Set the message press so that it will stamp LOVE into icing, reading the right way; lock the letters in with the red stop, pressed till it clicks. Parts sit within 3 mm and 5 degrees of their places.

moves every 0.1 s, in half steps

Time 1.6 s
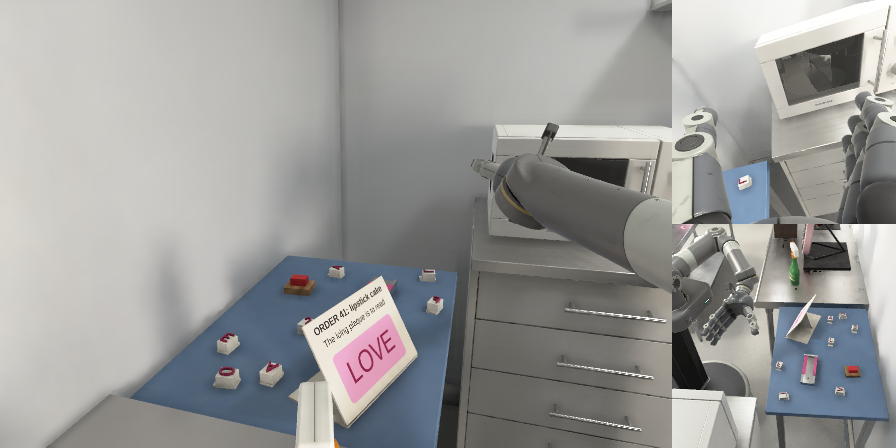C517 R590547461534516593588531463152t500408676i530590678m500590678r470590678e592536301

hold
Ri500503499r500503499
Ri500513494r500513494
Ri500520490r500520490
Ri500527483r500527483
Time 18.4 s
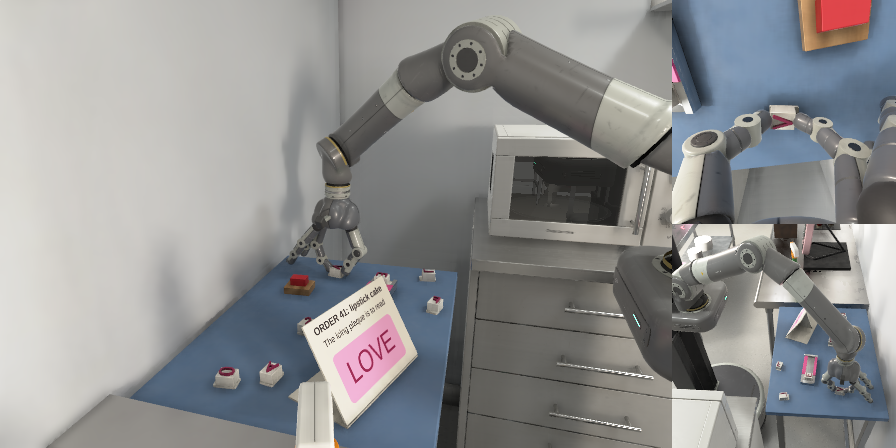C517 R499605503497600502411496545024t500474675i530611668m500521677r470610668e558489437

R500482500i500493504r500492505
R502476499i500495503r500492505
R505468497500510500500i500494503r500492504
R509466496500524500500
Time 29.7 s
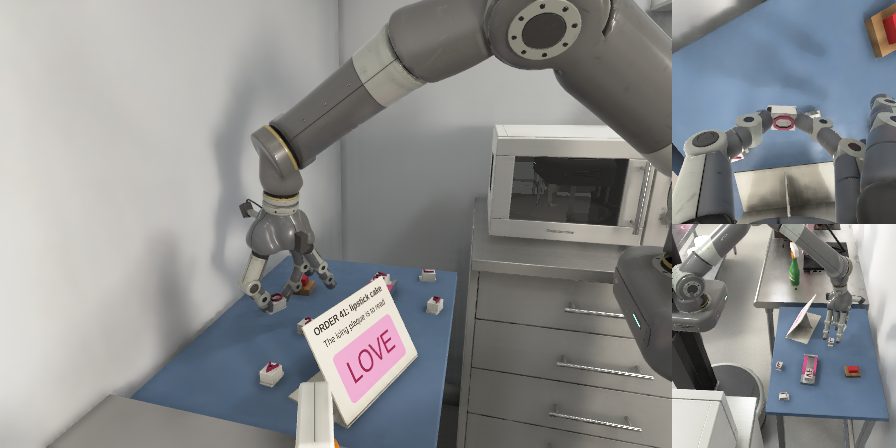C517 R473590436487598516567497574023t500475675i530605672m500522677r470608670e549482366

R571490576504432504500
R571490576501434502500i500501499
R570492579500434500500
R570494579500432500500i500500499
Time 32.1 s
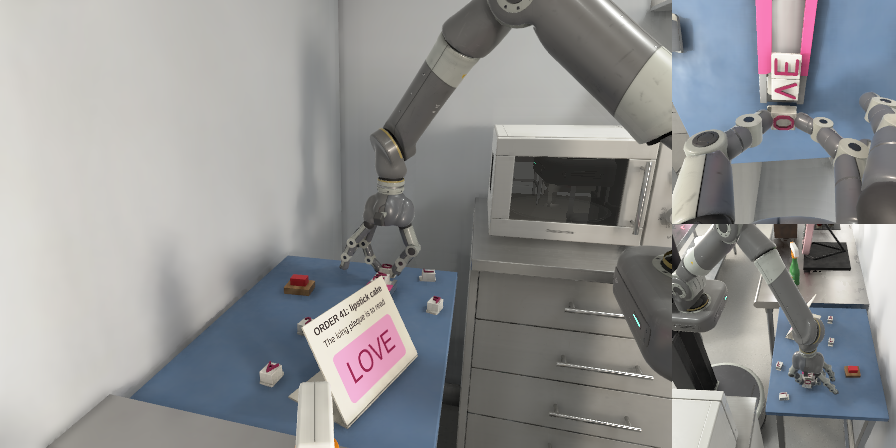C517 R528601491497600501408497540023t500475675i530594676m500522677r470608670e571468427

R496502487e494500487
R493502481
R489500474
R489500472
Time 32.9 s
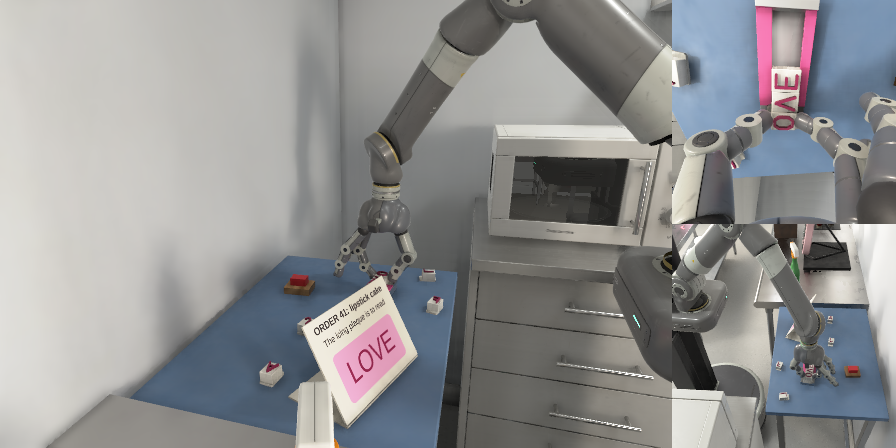C517 R524602482497600501408497540023t500475675i530594676m500522677r470608670e569466421

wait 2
R500500500
hold
Rt500515495m500478492
Rt500505499m500492498
R500502500t500499500m500501500
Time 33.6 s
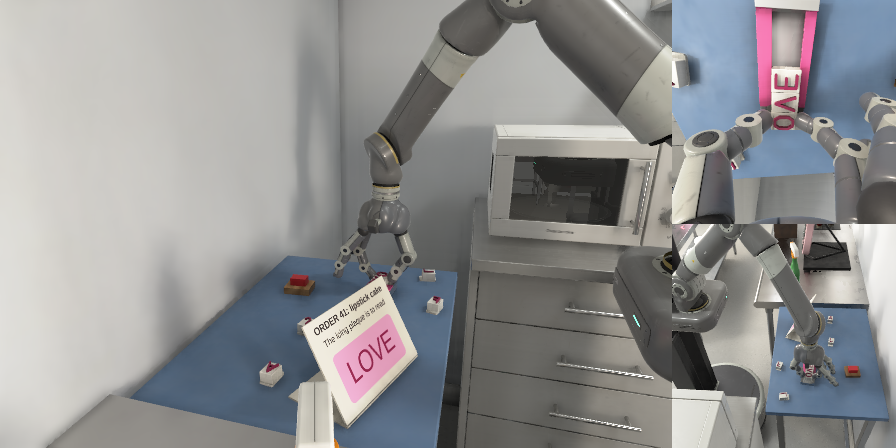C517 R524602482497600501408497540024t500475675i530594676m500522678r470608670e569467422

Rt500498500m500502500
R500500500t500497500m500502500
R500498500t500496500m500503500
R500496500t500494500i500513493m500505500r500508494
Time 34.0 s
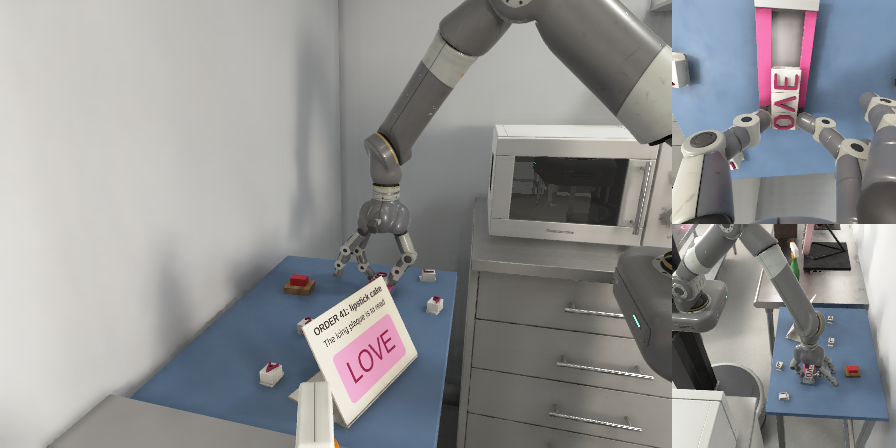C517 R524602482497600501408497540031t500472676i530594676m500526678r470608670e569467422

R500490500t500496500i500522488r500509494
R500484500i500520489r500509493
R500474500i500512492r500508493
R503464501i500510492r500508493
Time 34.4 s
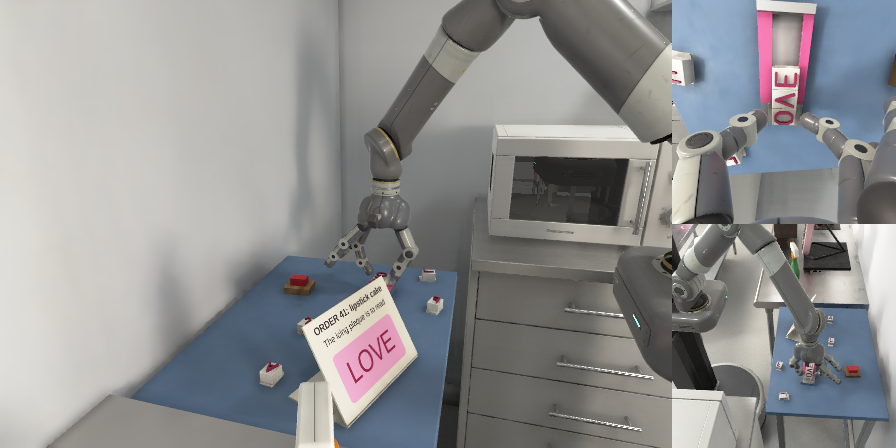C517 R524598482497600501408497540039t500468676i530616664m500530678r470616665e571465420

R512460505500498500500i500508493r500510492
R524460513500494500500t500496500i500506495m500504500
R550472524500486500500t500495500m500505500r500504496
R575486534500480500500t500496500
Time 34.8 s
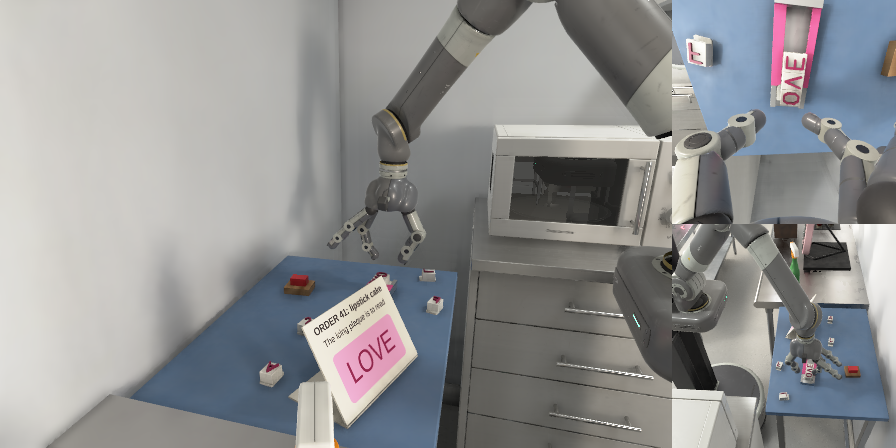C517 R530590485496600501406496534044t500465676i530624657m500533678r470624657e577460420

R591502544500476500500
R593512543500474500500i500501500
R576522536499478498500
R555530526499486498500
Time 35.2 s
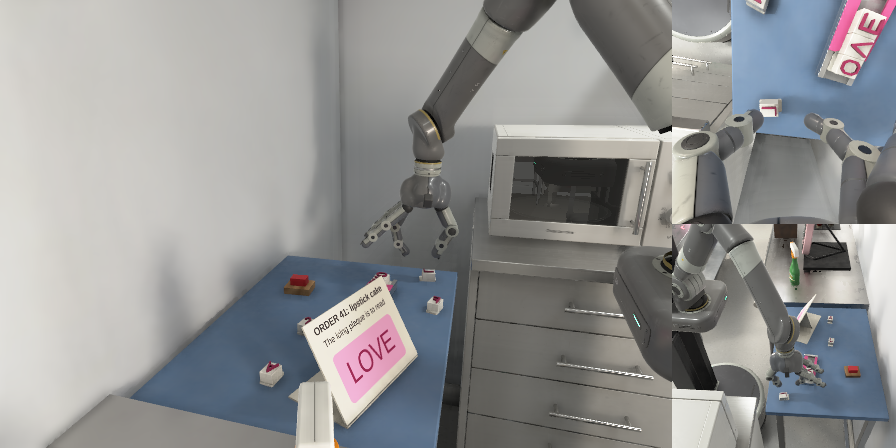C517 R549592494496600501401496517048t500463676i530625656m500535678r470624657e585458427

R532532515500492500500
R514526506
R503514501
hold
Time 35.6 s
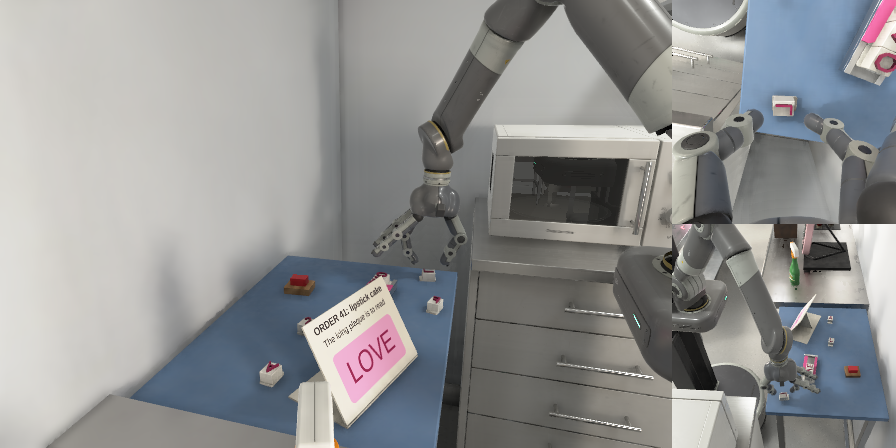C517 R554598496496600500401496513048t500463676i530625657m500535678r470624657e586460431

hold
hold
R500516500m500499500
R500532500t500503500i500499501m500494499r500499501
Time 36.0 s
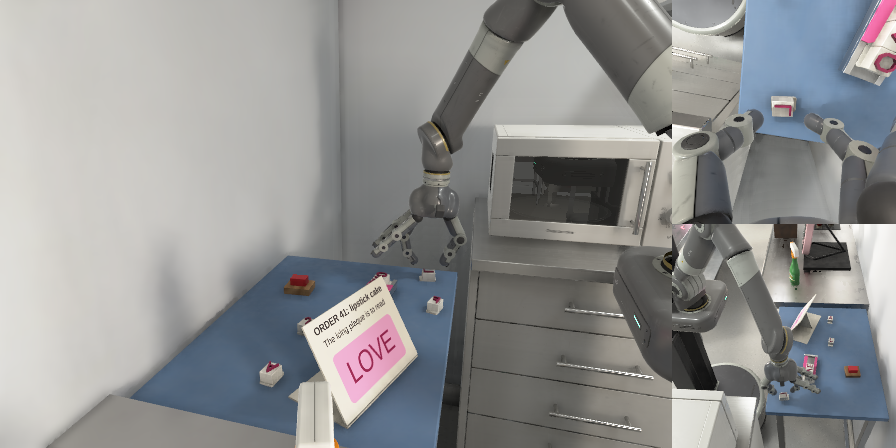C517 R554599496496600501401496513048t500463676i530625657m500535678r470624657e585461431

R502536499i500499500m500496500r500501500
R502528499502498499500t500504499i500499501m500494498r500499501
R500516500t500511498i500496504m500485496r500494505
R500508500500500500500t500504500i500501499m500496500r500500499
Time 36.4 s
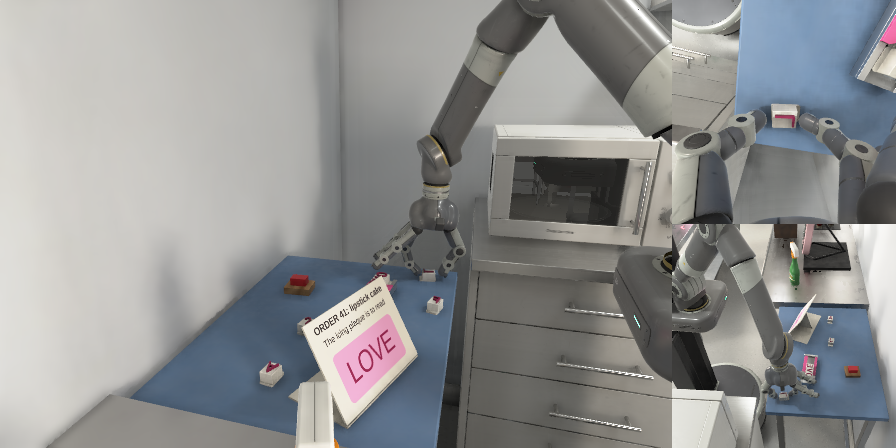C517 R554605496497600501401497512034t500468675i530623658m500526676r470621661e583464434

Rt500503501m500499502r500504496
Ri500502498m500500501
Rt500510498i500496503m500486496r500503497
Rt500518494i500493506m500474490r500499501
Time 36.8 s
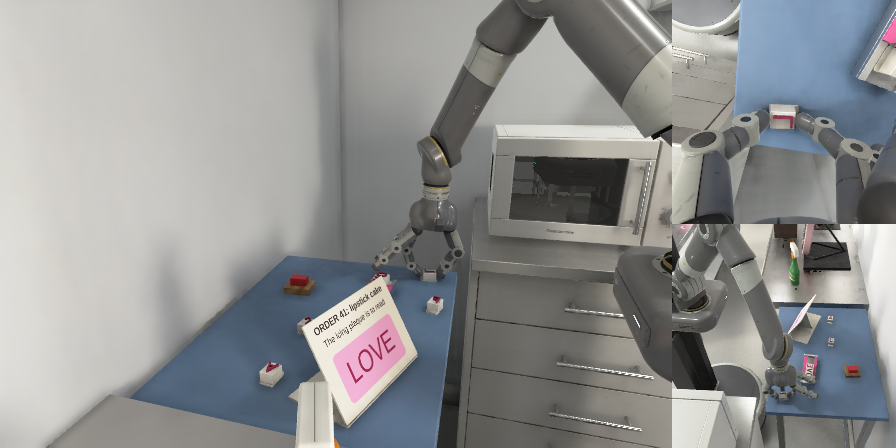C517 R554606496497600501401497513026t500472676i530623658m500522677r470619662e583464434

Rt500502499i500501499m500499500r500506495
Rt500509497i500499501m500488496r500504496
Rt500516495i500493505m500477491r500499501
R500496500t500519493i500492506m500472488r500492506
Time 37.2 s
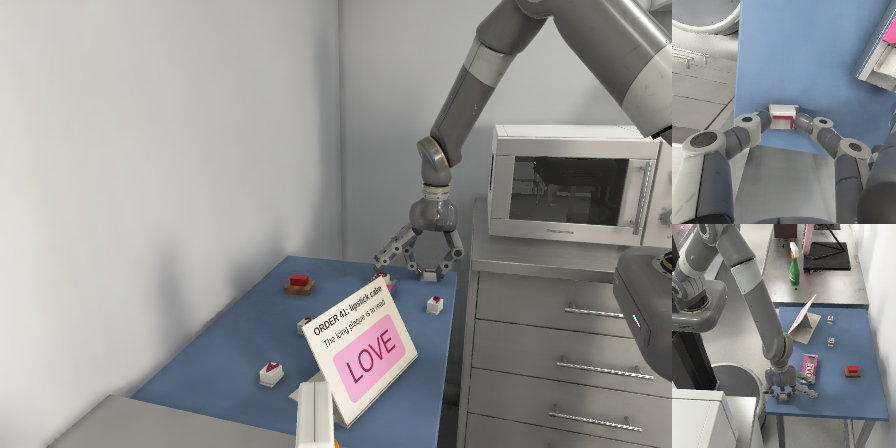C517 R554606496497600501401497513024t500474675i530619662m500521677r470621661e583464434

R500490500t500519493i500492506m500472488
R500480500i500492505r500491506
R499474498500502500500i500492505r500497502
R496470497500512500500i500492505
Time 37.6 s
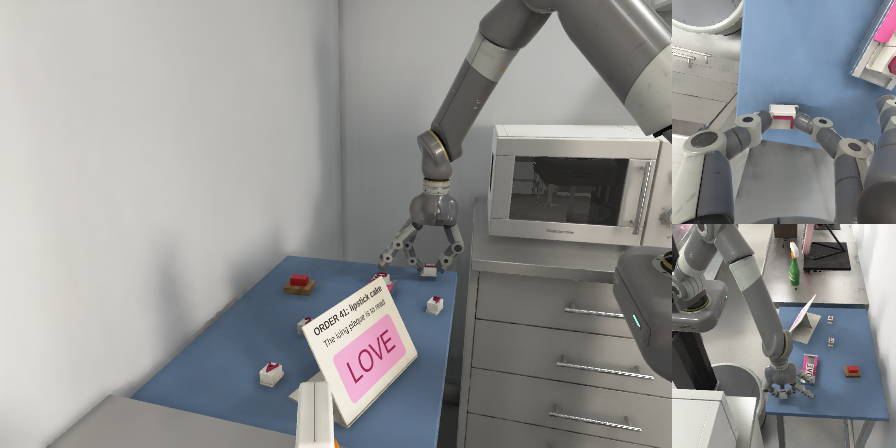C517 R554602496497600501401497513024t500474675i530608669m500521677r470606672e584462432

R493468499500526500500i500492505r500502498
R488472499500542500500i500492504
R485480496500554500500i500493504r500503498e475498472
R482486495500562500500i500494503
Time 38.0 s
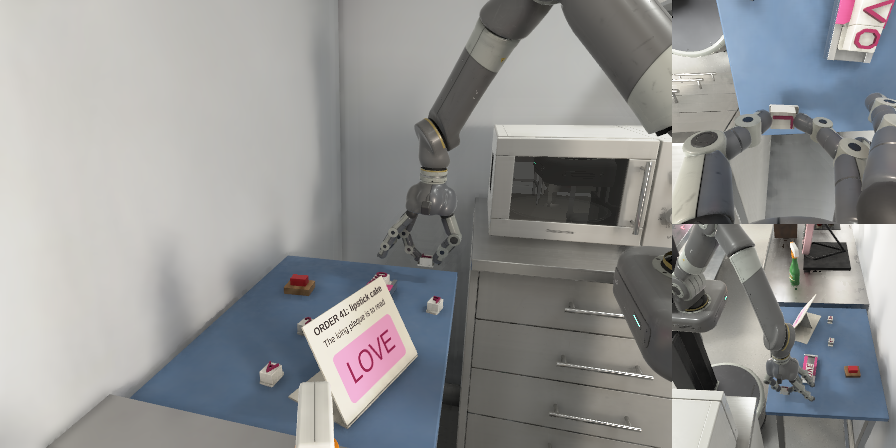C517 R552596495497600502410496543024t500474675i530599674m500521677r470603674e582460427

R482488495500566500500
R485492496500566500500
R483494497500566500500
R482494495500566500500
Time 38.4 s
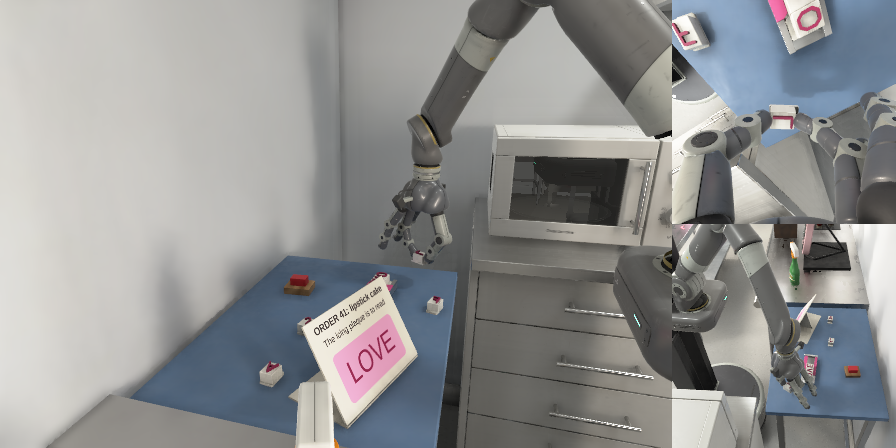C517 R548594495498600503443496582024t500474675i530595676m500521677r470604673e576461421

R482494495500564500500
R482496495500564500500
R483498497500566500500
R483498497500566500500
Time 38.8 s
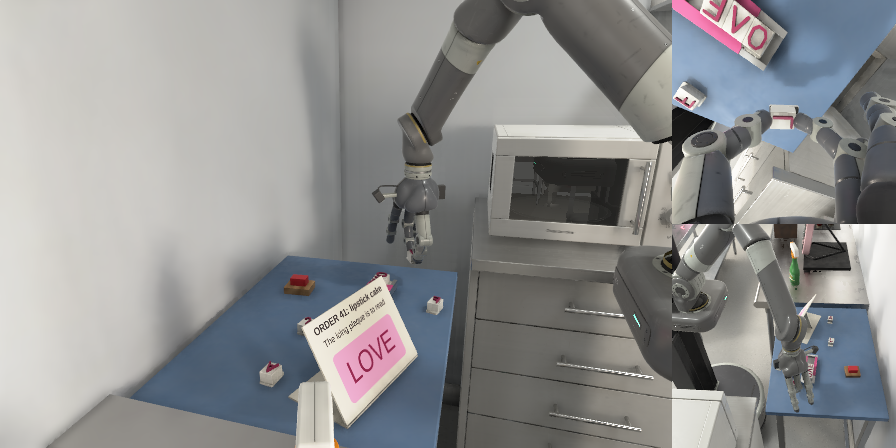C517 R544593494500600504490496599024t500474675i530595676m500521677r470604673e569464416

R483500497500566500500
R482500495501566502500
R482500495500566500500e465524475
R483498497500564500500e463528476
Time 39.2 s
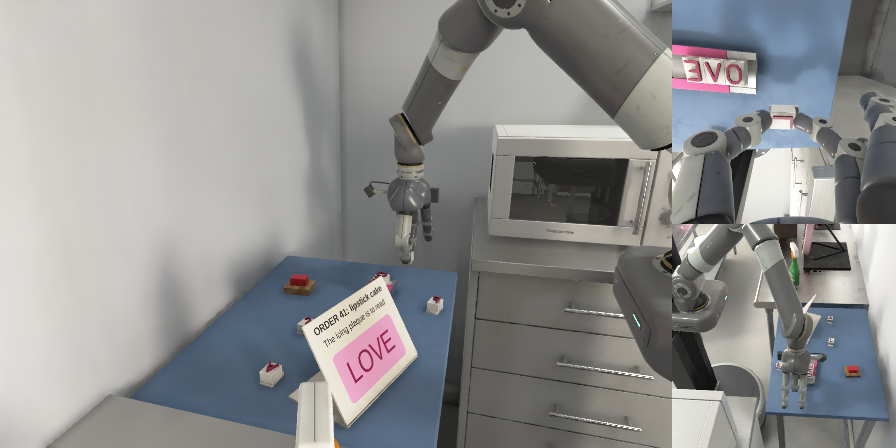C517 R540593493502600503541496591024t500474675i530595676m500521677r470604673e562469412

R483500497501564502500
R483500497501566502500
R483500497500566500500
R482502495500566500500
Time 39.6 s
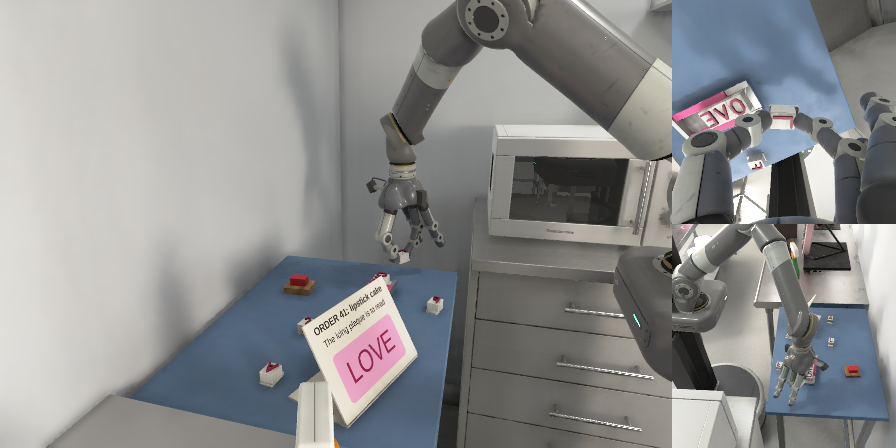C517 R536592492503600503581496559024t500474675i530595676m500521677r470605673e554475407

R482504495500566500500
R483504497498566501500
R484506499498564501500
R483508497500564500500
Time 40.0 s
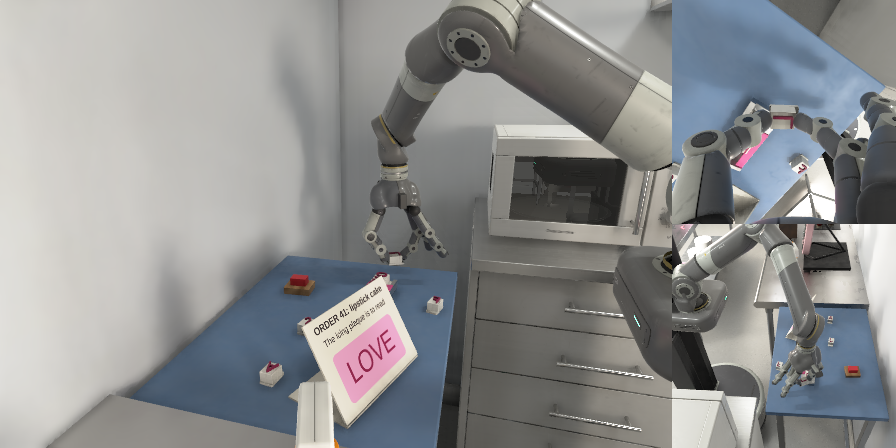C517 R532593492503600500599497511024t500474675i530595676m500521677r470605672e548482404

R485510496500564500500
R487514497501556502500
R488518499501544502500
R493522499500530500500
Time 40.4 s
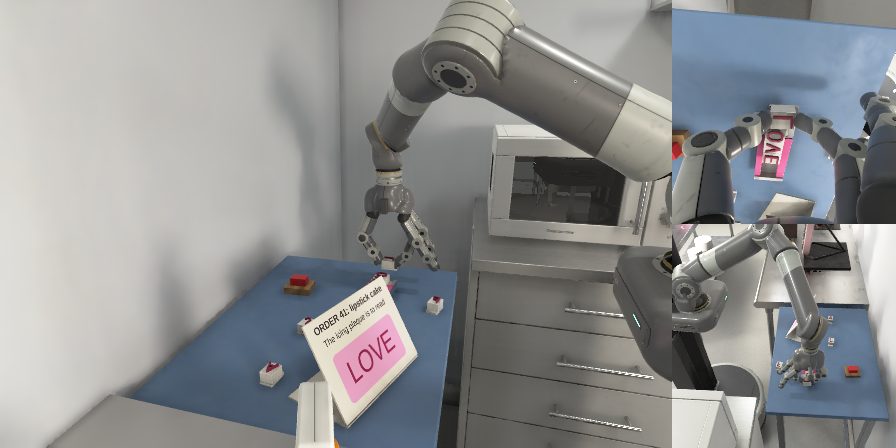C517 R529596491502600499595497468024t500474675i530595676m500521677r470605672e543490401

R497522499500516500500
R500514500500506500500
R500504500500502500500
hold
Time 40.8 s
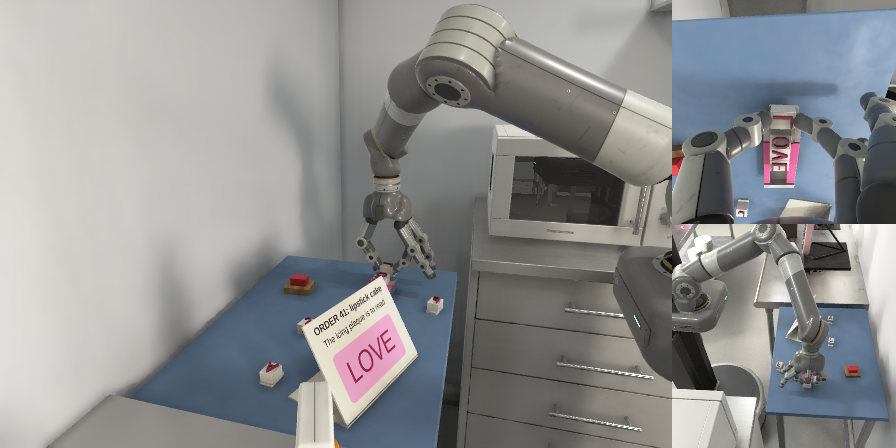C517 R528600491503600499592497460024t500474675i530595676m500521677r470605672e541493402

hold
R502504499
R501508497
R498508496499500498500
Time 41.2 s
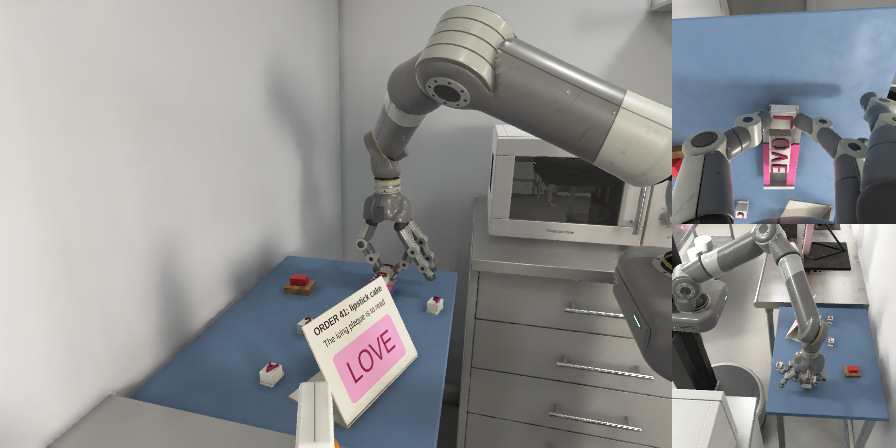C517 R529601491503600499592497461024t500474675i530595676m500521677r470605672e541493402

R497504495
R495502489
R493500481e495504480
R489500474
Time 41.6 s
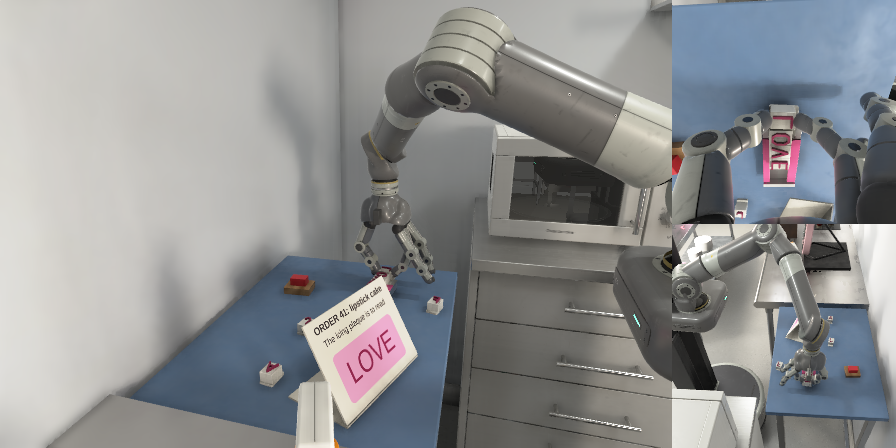C517 R527601488503600499592496461024t500474675i530595676m500521677r470605672e540494399

R488502470
R489502474
R492500479
R494502487
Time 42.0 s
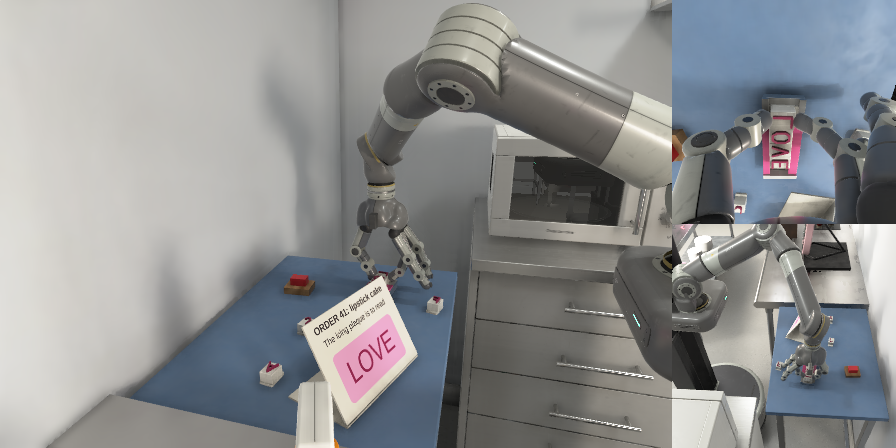C517 R525602482503600499592496461024t500474675i530595676m500521677r470605672e540494394

hold
hold
R500500500
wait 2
Rt500514495m500478491r500502498
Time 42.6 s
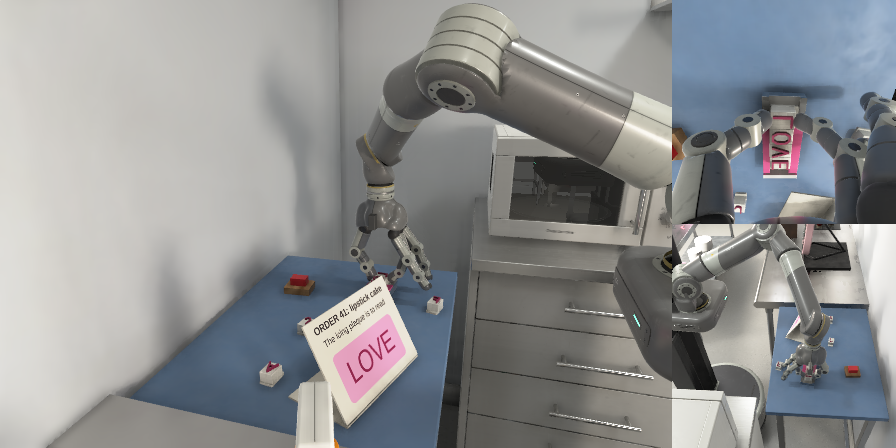C517 R525602482503600499592496461024t500474675i530595676m500521677r470605672e540494394

R500502500t500505499m500492498r500501499
Rt500499500m500501500r500501500
R500500500t500498500m500502500
Rt500497500m500503500
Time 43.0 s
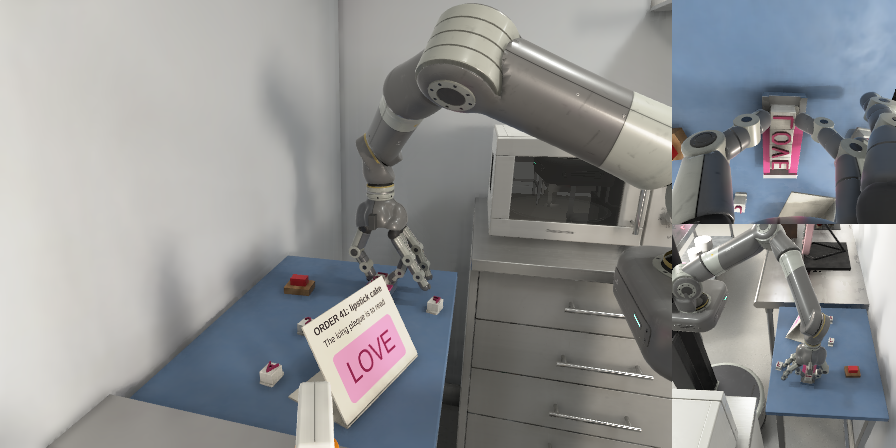C517 R525602482503600499592496461028t500472675i530595676m500523677r470603673e540494394

R500496500t500496500m500503500
R500490500i500502499m500503500
R501482502t500499500i500512494m500504500r500509494
R500474500t500499500i500518490r500514490
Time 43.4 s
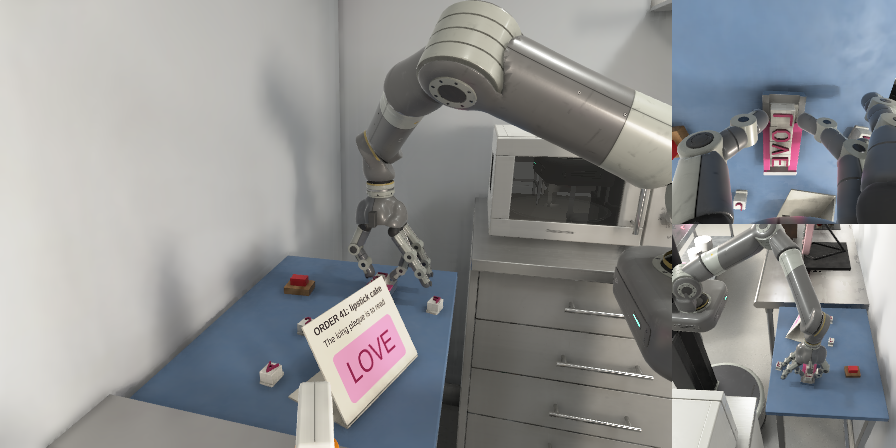C517 R525600482503600499592496461035t500469675i530599675m500527677r470607671e541493394

R497466499i500518489m500503500
R488460499502500499500i500514490r500510492
R471458501505498497500t500495501i500512491m500505501r500508493
R440466501509494496500t500493501i500508493m500507501
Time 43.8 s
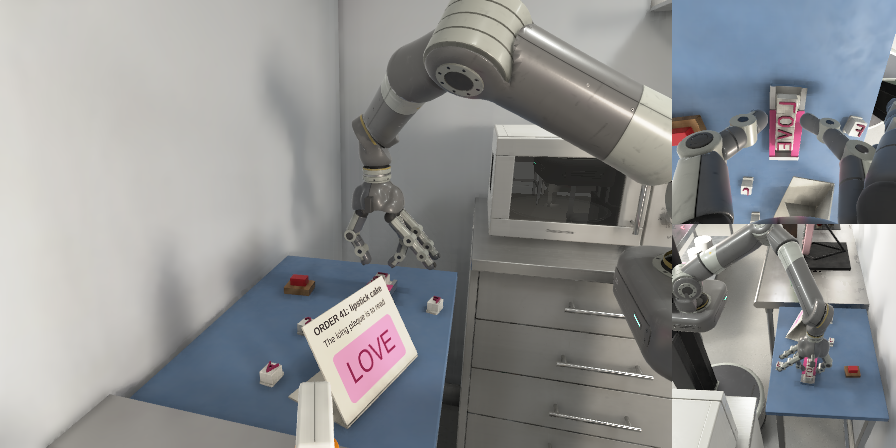C517 R522591482504600501592497461039t500468676i530619662m500530678r470621660e542490391

R411478501512490496500t500494500i500505496
R396488502510490497500
R393494504505490497500i500501499r500501499
R389500506498488501500t500499500
